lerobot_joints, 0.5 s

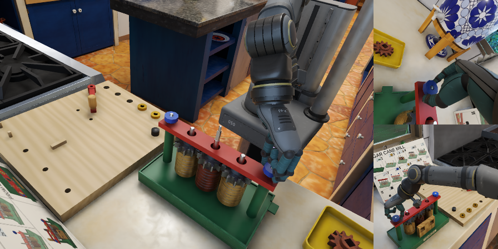R joints 1 16 20 90 23 48 -50, 504 204 163, 0 0 -100, 57 82 0, 16, tips 13 18 105, 13 57 105, 5 38 59. Torso joints 532. Base. Camera 846 267 471, -63 -48 -61, -67 74 11
{"j1.pos": 1.4, "j2.pos": 15.7, "j3.pos": 20.0, "j4.pos": 89.6, "j5.pos": 23.1, "j6.pos": 48.1, "j7.pos": -50.0, "grip.pos": 20, "thumb_x.pos": 12.9, "thumb_y.pos": 18.4, "thumb_z.pos": 104.8, "index_x.pos": 13.0, "index_y.pos": 56.9, "index_z.pos": 105.4, "middle_x.pos": 5.2, "middle_y.pos": 37.8, "middle_z.pos": 59.1, "t1.pos": 531.6, "forward.pos": 0.0, "left.pos": 0.0, "turn_left.pos": 0.0}

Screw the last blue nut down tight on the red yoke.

{"j1.pos": 1.3, "j2.pos": 15.6, "j3.pos": 20.0, "j4.pos": 89.6, "j5.pos": 23.1, "j6.pos": 48.1, "j7.pos": -49.8, "grip.pos": 17, "thumb_x.pos": -2.8, "thumb_y.pos": 21.4, "thumb_z.pos": 104.9, "index_x.pos": 28.1, "index_y.pos": 54.9, "index_z.pos": 105.4, "middle_x.pos": 5.1, "middle_y.pos": 37.7, "middle_z.pos": 58.8, "t1.pos": 531.6, "forward.pos": -0.1, "left.pos": 0.0, "turn_left.pos": 0.0}
